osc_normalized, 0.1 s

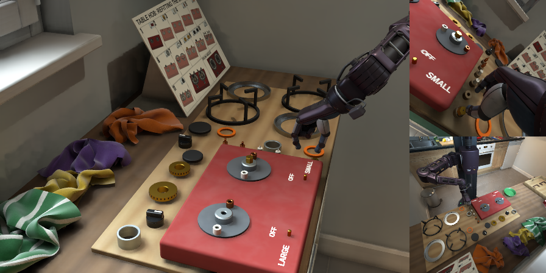R 444 -122 67, 0 0 -100, 99 16 0, 18, tips 13 18 104, 13 60 105, 5 37 62, -9 34 55, -18 33 50. Base. Camera 201 756 586, 44 -76 -49, -87 -50 0

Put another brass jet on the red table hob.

[-0.027, -0.010, -0.018, -0.001, 0.000, 0.015, 0.56, 0.000, 0.000, 0.000, 0.000, 0.000, 0.000, 0.000, 0.000, 0.000, 0.000, 0.000, 0.000, 0.000, 0.000, 0.000, 0.000, 0.000, 0.000]
